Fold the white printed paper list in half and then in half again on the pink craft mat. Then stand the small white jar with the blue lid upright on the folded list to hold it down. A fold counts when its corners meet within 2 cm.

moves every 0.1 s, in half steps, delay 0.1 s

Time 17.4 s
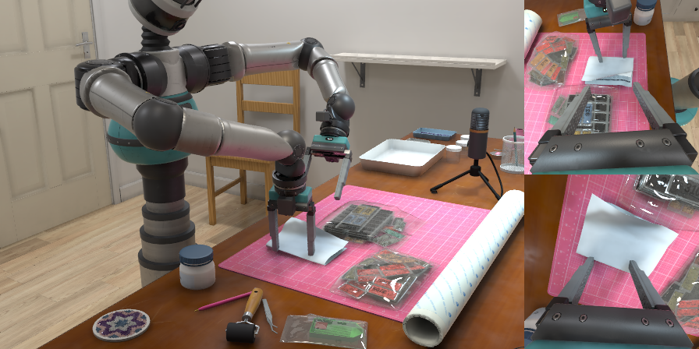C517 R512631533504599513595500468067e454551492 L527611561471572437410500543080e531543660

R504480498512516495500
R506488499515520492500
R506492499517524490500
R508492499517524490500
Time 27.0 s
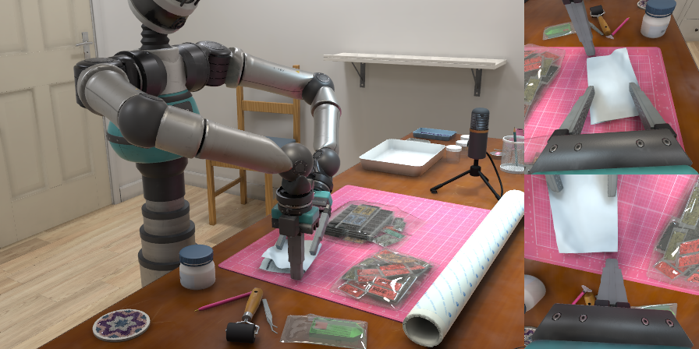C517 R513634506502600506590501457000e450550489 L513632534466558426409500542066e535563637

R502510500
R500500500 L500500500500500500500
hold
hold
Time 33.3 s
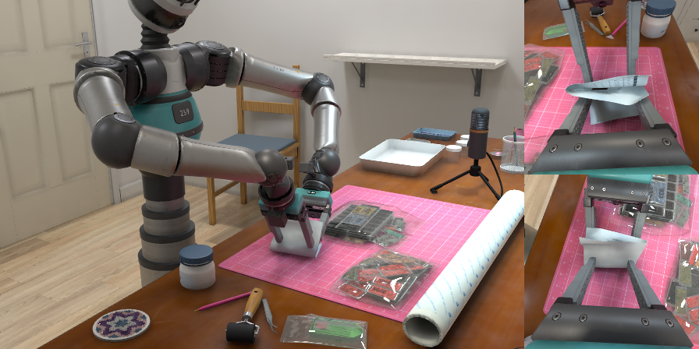C517 R513628534523585548591499459060e438557486 L513632534466558426409500542066e535563637

R496504496497488494500
R498502496497488494500
R498502496498490496500
R500502498500494498500
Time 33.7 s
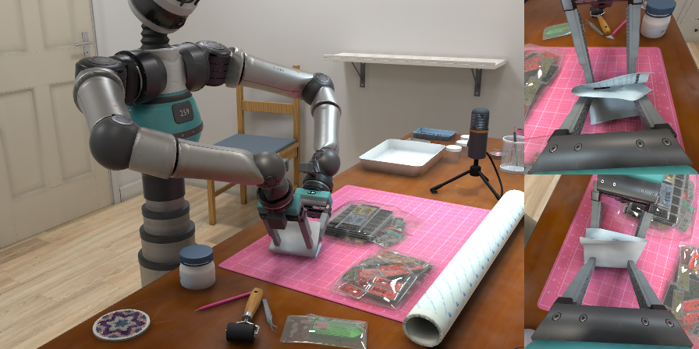C517 R513629534522585548594494466060e438558485 L513632534465558427409500542066e535563637

hold
R500500500
hold
hold
R497494494501500508500
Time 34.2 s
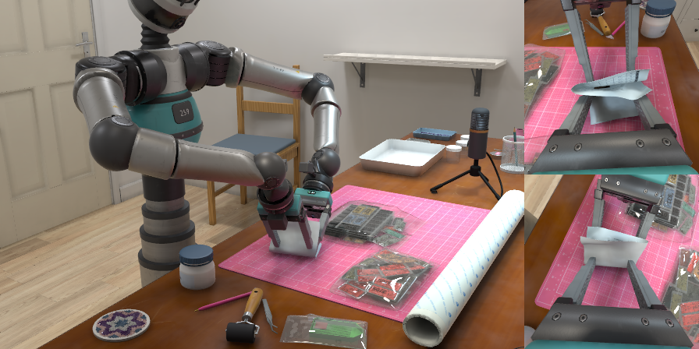C517 R512629534522585549595493469060e438558485 L513632534465558427409500542066e535563637

R495490488501500514500
R497492492501500510500 L502504504
L503498508
L508494519
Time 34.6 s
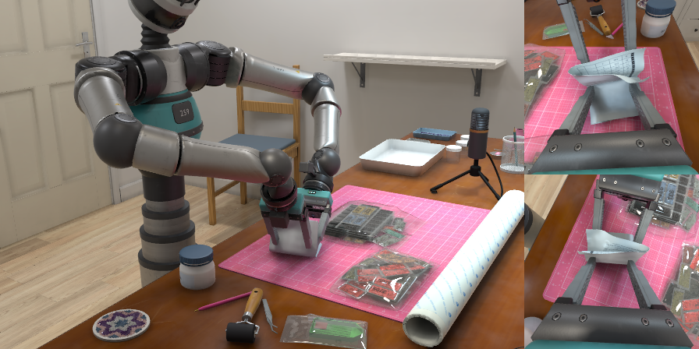C517 R512627532516586549595500469060e440557486 L513632535465559427409500542066e535563638

L515488531504500498500
L523480544506500497500
R500500500 L528472557508500497500
L531460565508500495500
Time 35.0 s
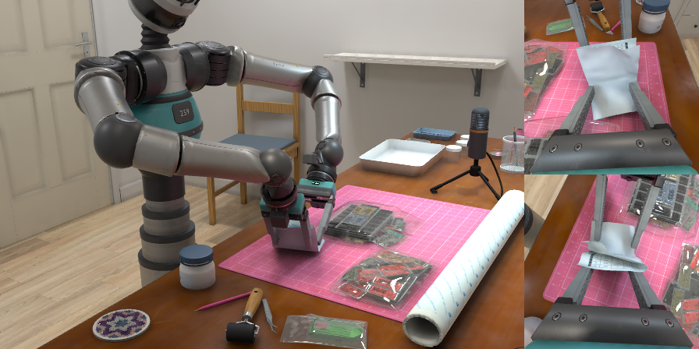C517 R512627532516586549595500469060e440557486 L517628543467562429409500542066e535560643

L531452565510500495500
L528452561510500497500
L526454556510500497500
L526454554510500495500
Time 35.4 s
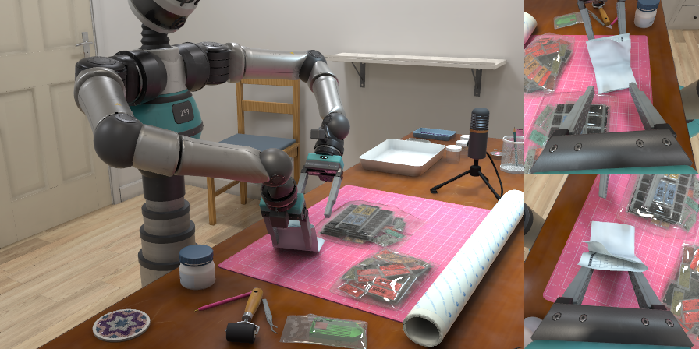C517 R512627532516586549595500469060e440557486 L524617558469568434409500542066e531549659

L525458552510502495500
L515476531506502497500
L505492510
L500500500
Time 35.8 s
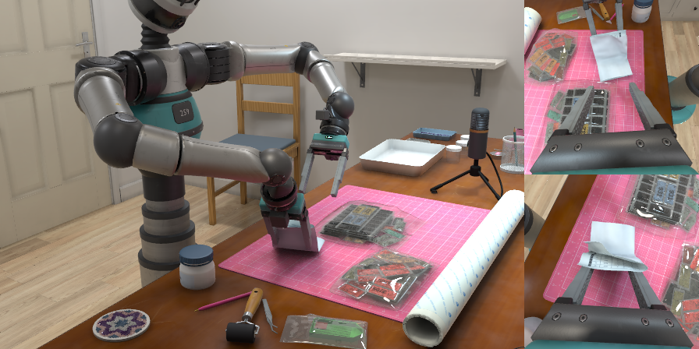C517 R512627532516586549595500469060e440557486 L528611565470572437410500543066e528546665

hold
L498502496e504494496
L490510481498496502500e509498485
L480520464494492503500e512506479
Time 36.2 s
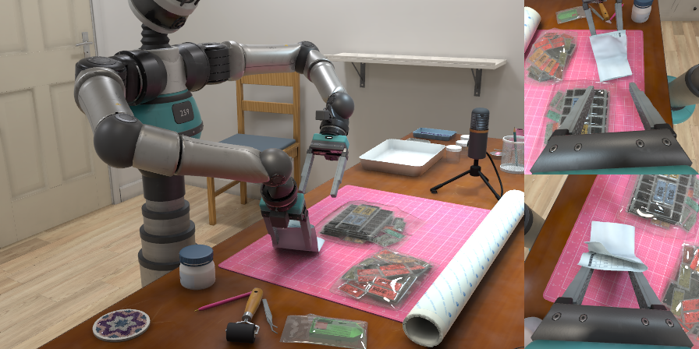C517 R512627532516586549595500469060e440557486 L527611565471571437409500542066e528545665

L468530447490490503500e517516466
L461536438488488505500e522514456
L466534439488488505500
L472532445488490503500
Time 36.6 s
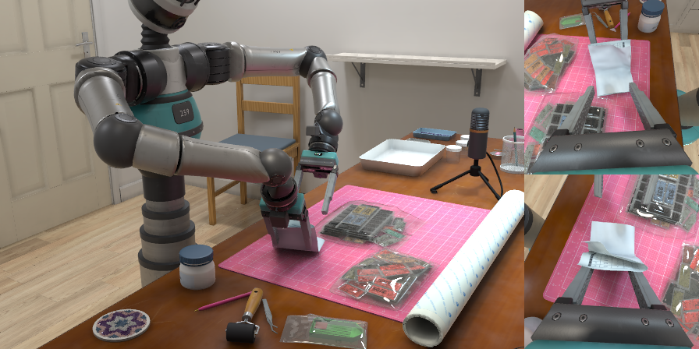C517 R512628532516586549595500469060e440557486 L520619551474565429406500534066e533548654

L477530452490494503500
L482532460494496503500
L488530463494498503500
L491528469494500503500
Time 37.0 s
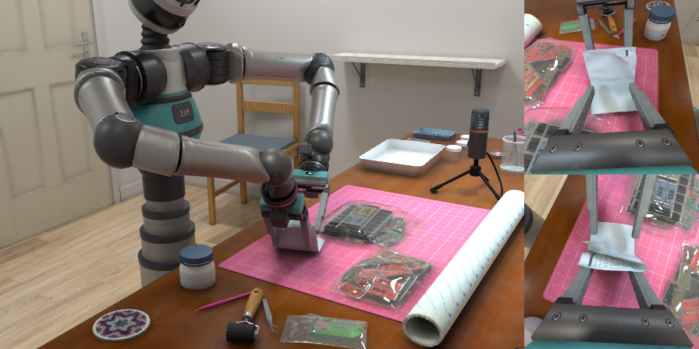C517 R512627532516586549595500469060e440557486 L515626541475560424405499531066e536553644

L494528479
L497526488
L497522494
L500518500
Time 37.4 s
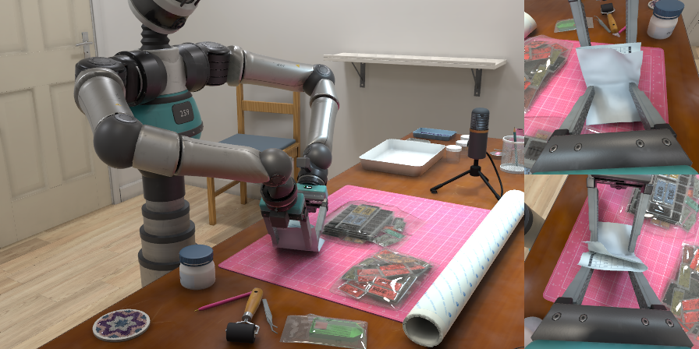C517 R512627532516586549595500469060e440557486 L514631538474559423405499531066e535558641

hold
hold
hold
L500508502
R503500506
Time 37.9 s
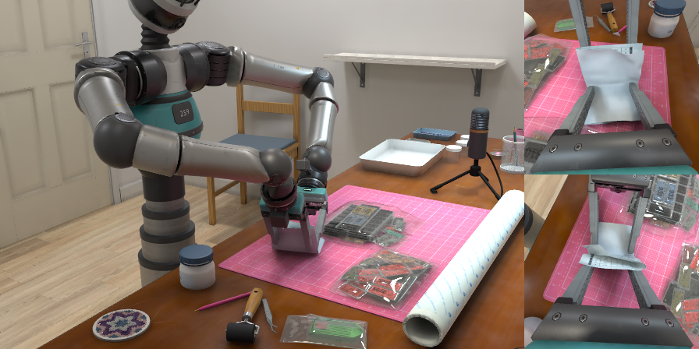C517 R512627532516586549595500469060e440557486 L514632538475558423405499531066e535560641

R510498515
R512498523498500500500
R513500527494500503500e523490508
R509504525490500503500e529484509
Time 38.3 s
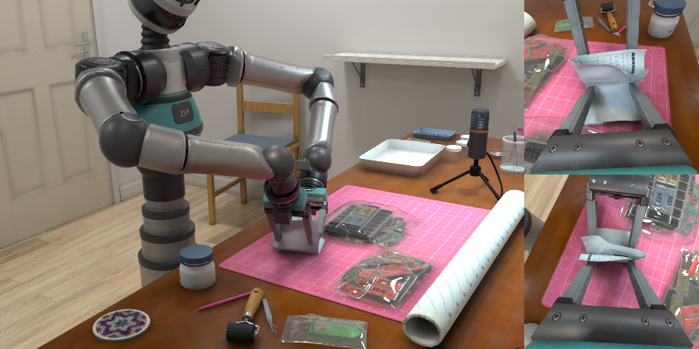C517 R514627537516587548595500469060e443556487 L514632538475558423405500531066e535560641

R508506521488500503500
R505506514490500503500
hold
hold
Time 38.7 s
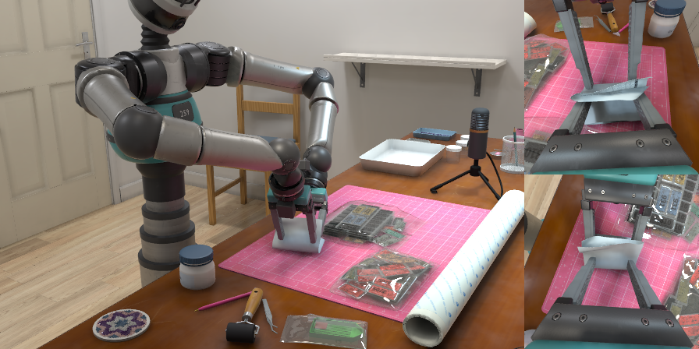C517 R515628540514590542595500469060e448554489 L514632538475558423405500531066e535560641

hold
R500500500
hold
L503504506
L503500512
L508494523504500498500
R500500500498500500500 L512486535504500498500
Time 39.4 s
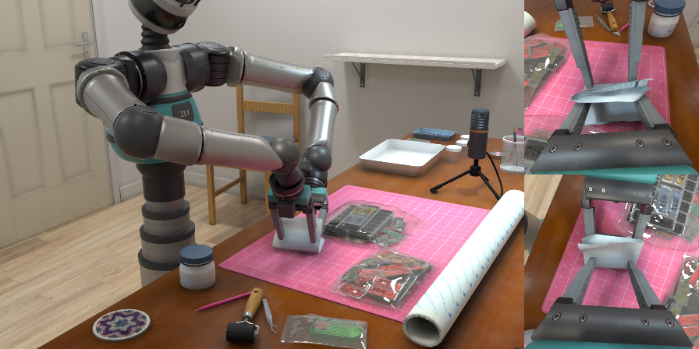C517 R515628540514590542595500469060e447554489 L515632540475559423405499531066e535559643

R500504500490500503500 L515476549506500499500
R502510502482500506500 L520470560508500497500
R502514502477500508500 L523460564510500497500
R500516502475502509500 L520456562510500497500
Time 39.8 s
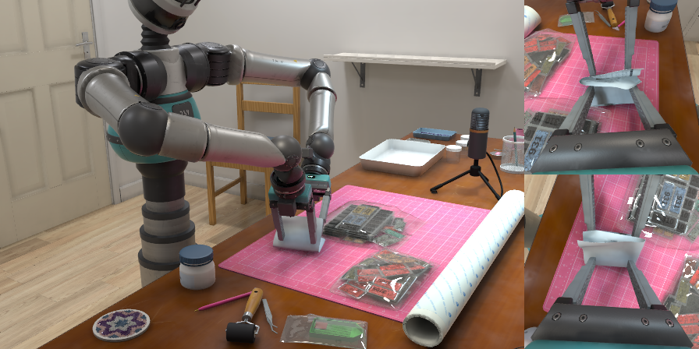C517 R515630540511593534595500469060e452552491 L519626551476563426405500531066e532552656

R502516502475502509500 L515456553508502497500
R500516502479500508500 L512458541506502499500
R500514500484500506500 L511460533506500499500
R500512500488500503500 L509464529506500497500
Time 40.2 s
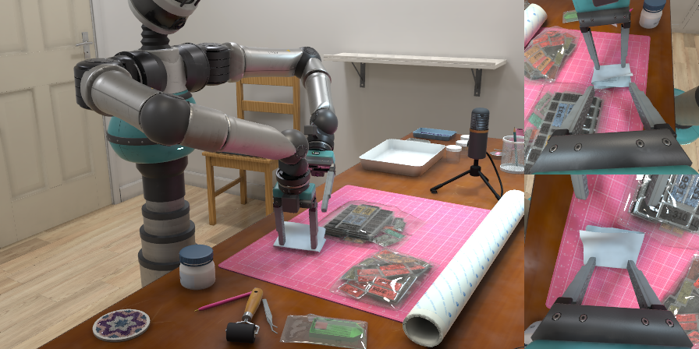C517 R515633540505598517595500469060e460550496 L522616562477568430405499531066e527547666

R500512502 L506478518
R500512502 L503494506502500500500
hold
hold
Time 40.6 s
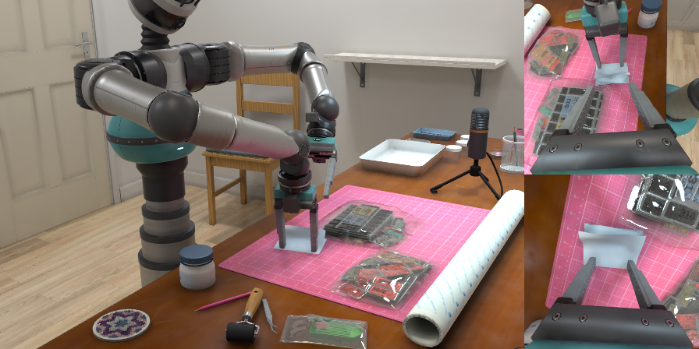C517 R515634540505599513595500469060e461550497 L523612565478570432405500531066e525546669

hold
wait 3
L502500498
hold
hold
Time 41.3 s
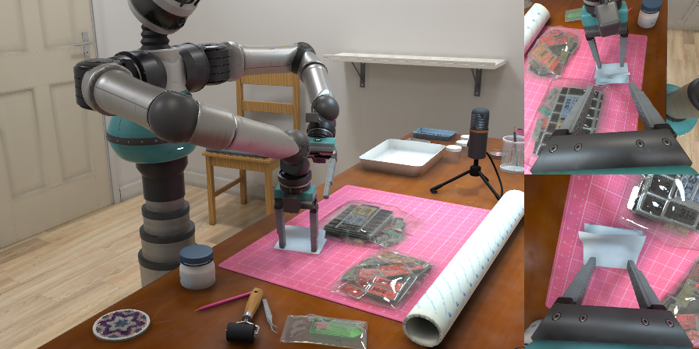C517 R515634540505599513595500469059e461550497 L523612565478570432405500531066e526546668

hold
R497508492
R494508484
R492508479
R489508475
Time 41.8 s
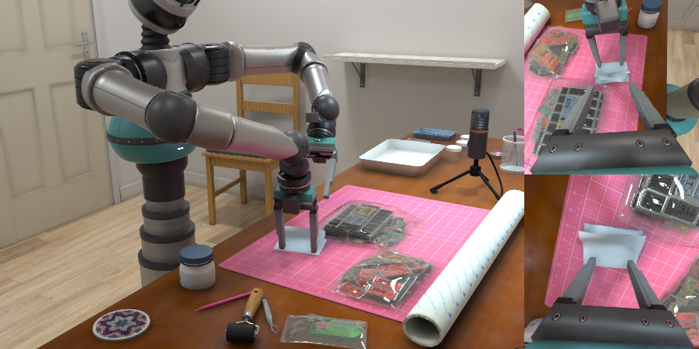C517 R515634538505599514595500469059e459550496 L523612565478570432405500531066e526546668

R489508475
R490508477
R492508483
R495510492500500502517
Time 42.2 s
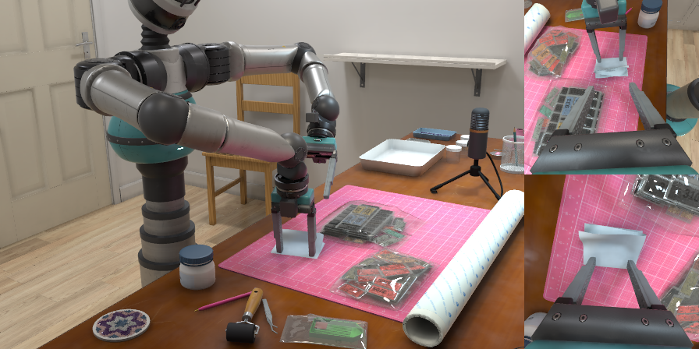C517 R513634534505599514595499469060e457550494 L523612565478570432405500531066e526546668

R496510496
hold
hold
hold
hold
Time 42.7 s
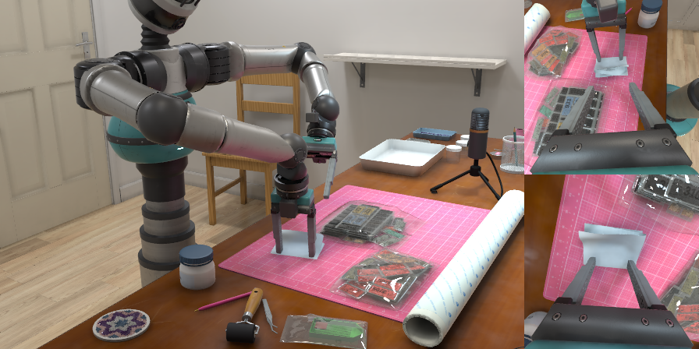C517 R513634534505599514595500469068e457550494 L523612565478570432405500531066e526546668

hold
L502502500
hold
hold
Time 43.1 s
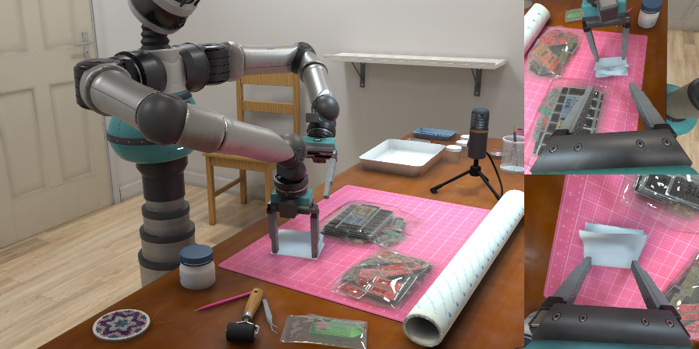C517 R513634534505599514595500469075e457550494 L523613565478570432405500531066e526546668

hold
L500500500
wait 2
R495492490
R492476483
R492462479500500500500
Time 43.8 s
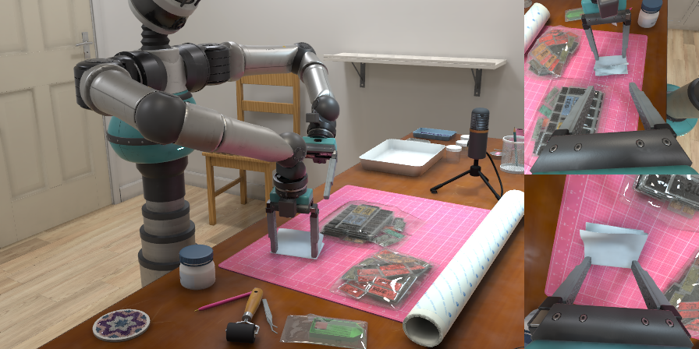C517 R512632532504599514595500469077e455548492 L523613565478570432405500531066e526546668

R490458479
R481464476504500498500
R473470471510502497500
R460472462514502495500
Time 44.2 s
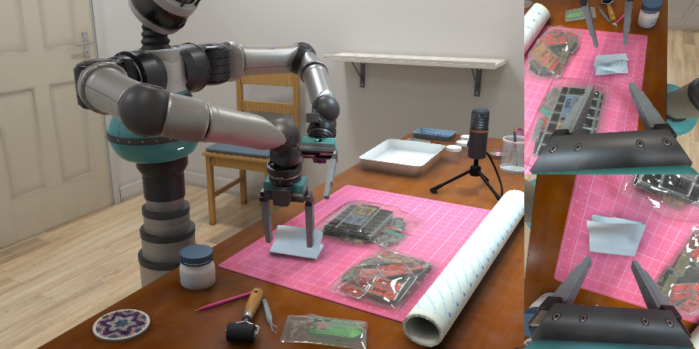C517 R508624526506598517595500468077e447544488 L523612565478570432405500531066e526546668

R447470455516504494500e412490465
R438466448519504492500e396492466
R434464444521504492500e389498475
R430464445521504494500e388500483
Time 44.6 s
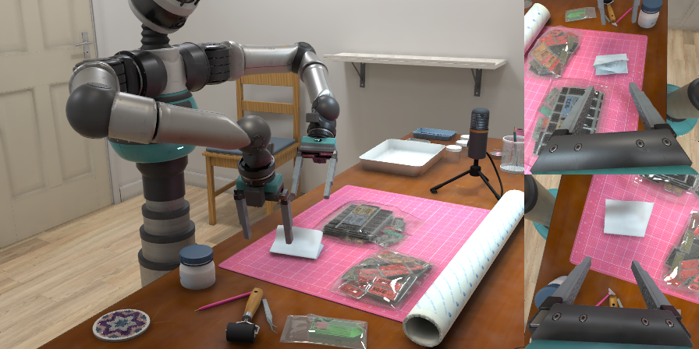C517 R496616515513595530594499465077e425543481 L523613565478570432405500531066e526546668

R430464445521506494503e395500495
R432464445521506492500e402502502
R434464444521504492500e412502509
R439466450523504492500
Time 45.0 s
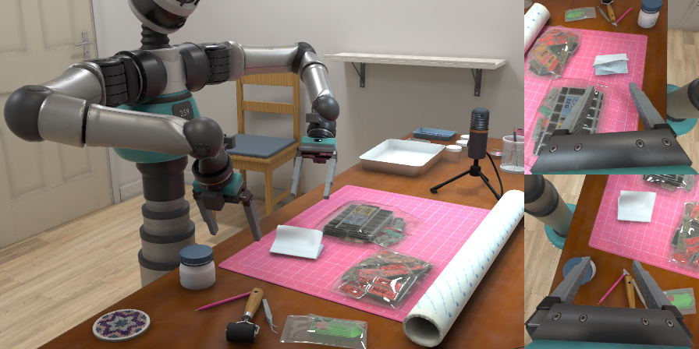C517 R481608503520588544592499461080e403543481 L523613565478570432405500531066e526546668

R444472459521504492500
R439494474514502495500
R435512489
R444522502500500502500
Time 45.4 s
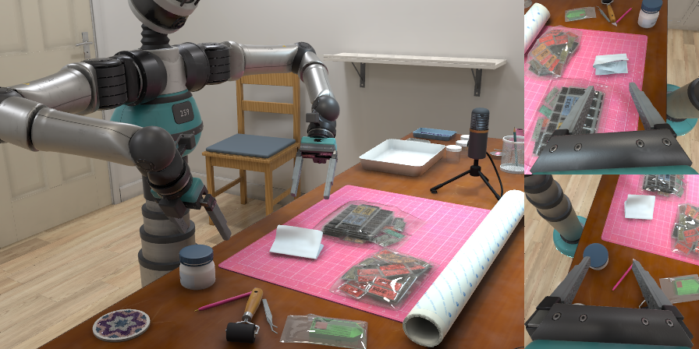C517 R467606497525581553591499458080e389544485 L523613565478570432405500531066e526546668

R461522508
R481514506
hold
hold
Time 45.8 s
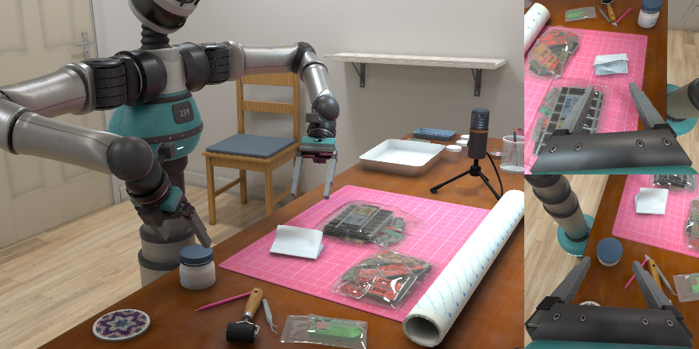C517 R462609498524582552591500458080e385545487 L523612565478570432405500531066e526546668

hold
R503516510
R506534519
R507540525
R509540527
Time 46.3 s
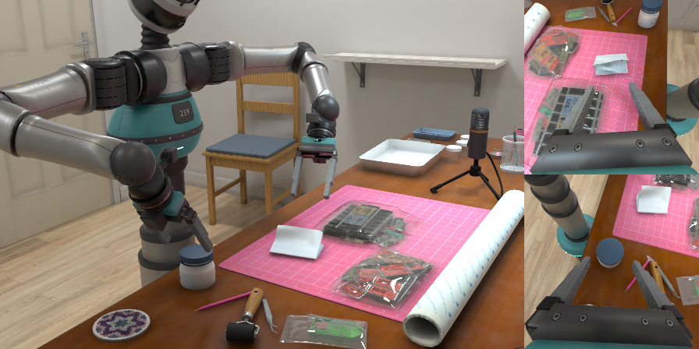C517 R462614501524582552591500458080e386546486 L523613565478570432405500531066e526546668

R511538525
R510538523
R510536523
R510534521
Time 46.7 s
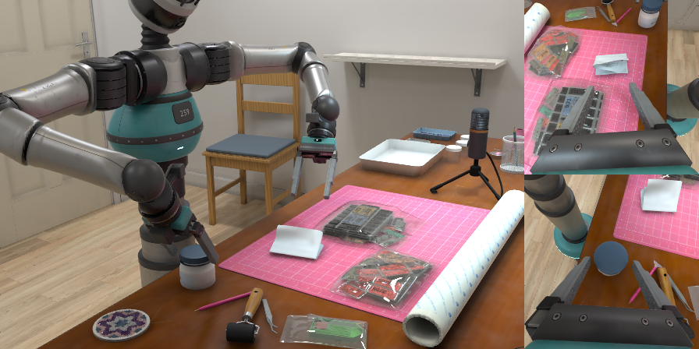C517 R465622506524582553591500459080e389548485 L523612565478570432405500531066e526546668

R510534521
R510530519
R505518512
hold
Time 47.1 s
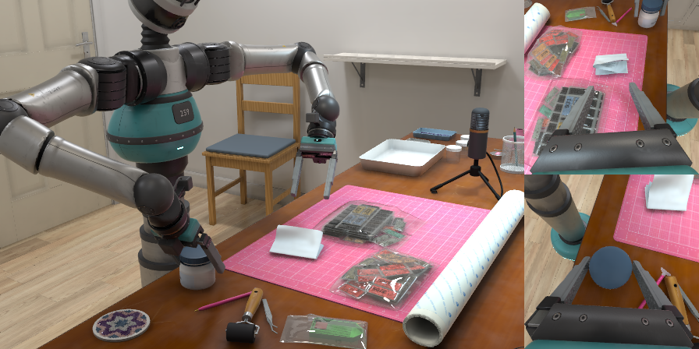C517 R467629511524582553591500459080e392550484 L523613565478570432405500531066e526546668

hold
R500500498500500500494
hold
R500500500500500500494
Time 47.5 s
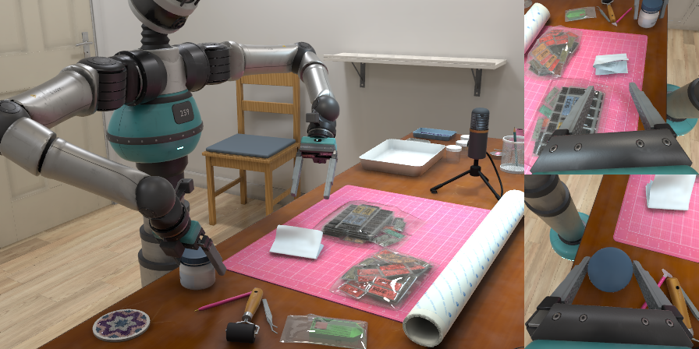C517 R467629511524582552591500459074e392550484 L523613565478570432405500531066e526546668

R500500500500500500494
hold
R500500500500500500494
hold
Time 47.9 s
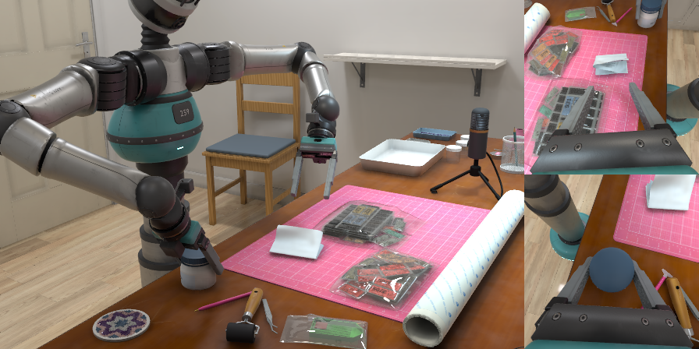C517 R467629511524582553591500459066e392550484 L523613565478570432405500531066e526546668

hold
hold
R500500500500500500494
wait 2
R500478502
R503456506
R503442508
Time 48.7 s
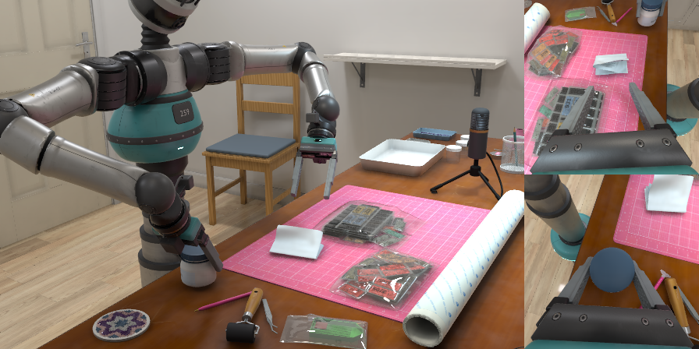C517 R467625511524582552591500458066e391548484 L523612565478570432405500531066e526546668

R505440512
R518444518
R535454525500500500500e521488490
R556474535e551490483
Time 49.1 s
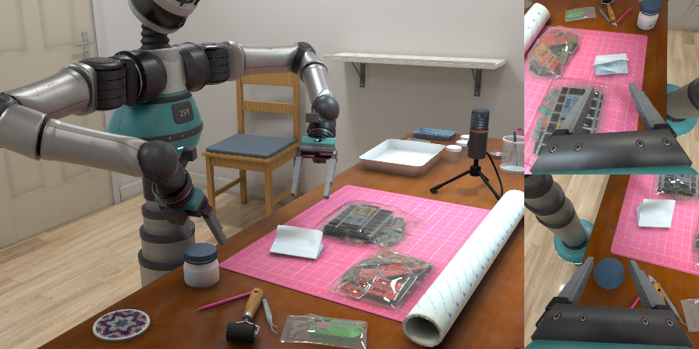C517 R470614514524582552591500458067e390547485 L523612565478570432405500531066e526546668

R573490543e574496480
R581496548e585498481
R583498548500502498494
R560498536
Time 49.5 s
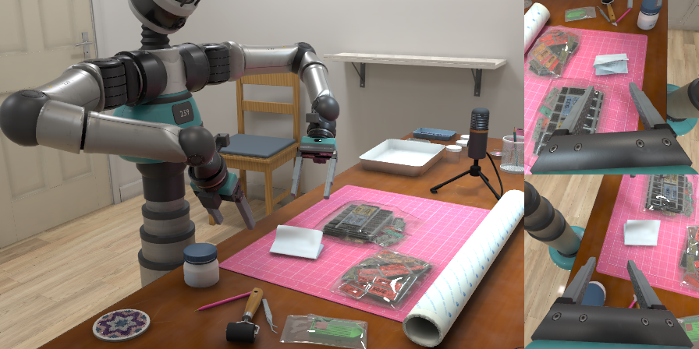C517 R488611525524582552591500458060e410545480 L523613565478570432405500531066e526546668

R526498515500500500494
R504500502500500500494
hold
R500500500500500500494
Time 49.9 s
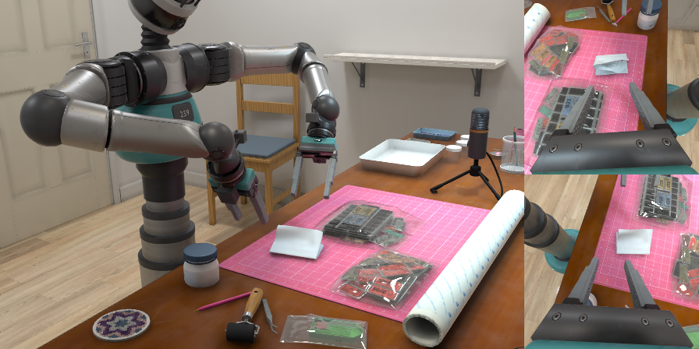C517 R491611527524582552591500458048e413545480 L523612565478570432405500531066e526546668

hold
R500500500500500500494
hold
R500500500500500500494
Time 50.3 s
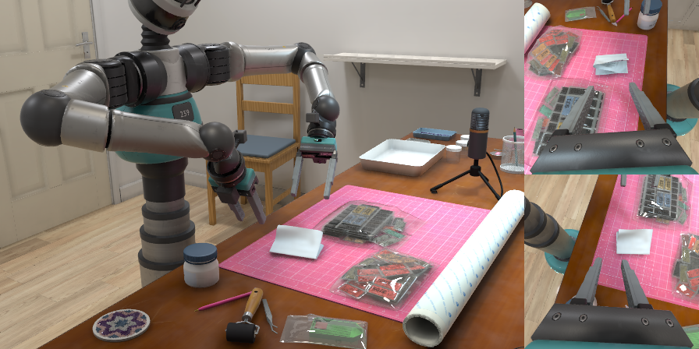C517 R491611527524582552591500458036e413545480 L523613565478570432405500531066e526546668

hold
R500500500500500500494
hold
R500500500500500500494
